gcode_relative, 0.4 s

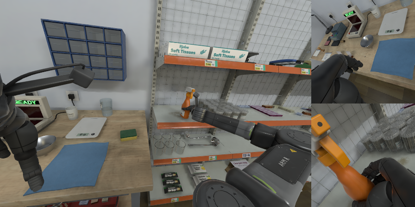R 304 -771 149, 83 -38 -41, -41 -91 0, 48, tips 14 17 124, 20 81 125, 3 79 125, -13 75 121, -27 88 110. L 364 -57 255, 0 0 -100, -100 0 0, 96, tips 15 12 123, 21 -106 124, 4 -106 125, -13 -107 122, -28 -104 102. Camera 99 -79 454, 52 -76 -39, -80 -59 8

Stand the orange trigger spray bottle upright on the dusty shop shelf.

T1 G91 G1 X-0.8 Y0.8 Z-9.7 A0.0 B0.0 C0.0 S32.9
T2 G91 G1 X-0.3 Y0.4 Z0.1
